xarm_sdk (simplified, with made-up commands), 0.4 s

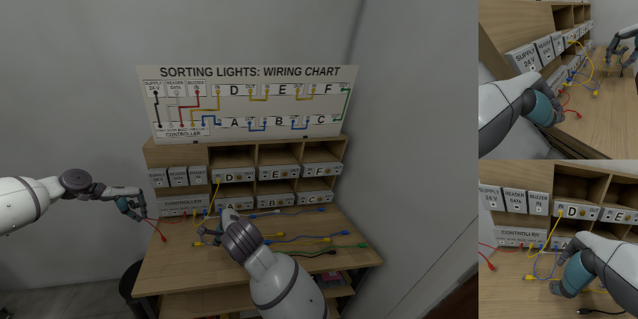R 599 77 137, 19 40 -90, 97 -19 12, 25, tips 22 26 153, 22 89 155, 9 55 93. L 677 403 147, -16 -31 -94, -78 62 -7, 0, tips 23 -48 154, 26 -68 156, 9 -56 79. Base. Head 0 29. Camera 157 0 695, 88 0 -48, 0 -100 0
right.set_servo_cartesian([599.0, 77.3, 136.6, 172.6, -25.0, 82.0])
right.set_gripper_position(181)
right.move_thumb(21.6, 26.1, 152.9)
right.move_index(22.3, 89.0, 154.8)
right.move_middle(8.8, 54.8, 92.5)
left.set_servo_cartesian([677.1, 402.5, 147.4, -175.6, -19.7, -129.6])
left.set_gripper_position(0)
left.move_thumb(22.8, -47.5, 153.6)
left.move_index(25.9, -67.5, 155.8)
left.move_middle(8.8, -56.2, 78.9)
base.move(0.0, 0.0, 0.0)
head.move(-0.1, 28.7)

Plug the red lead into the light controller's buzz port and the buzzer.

right.set_servo_cartesian([583.8, 150.9, 123.2, 170.0, -31.8, 76.2])
right.set_gripper_position(158)
right.move_thumb(21.2, 28.4, 152.8)
right.move_index(22.5, 84.0, 154.2)
right.move_middle(8.8, 54.2, 92.9)
left.set_servo_cartesian([676.8, 402.4, 147.8, -175.6, -19.7, -129.6])
left.move_thumb(22.7, -61.3, 149.0)
left.move_index(27.8, -51.2, 149.8)
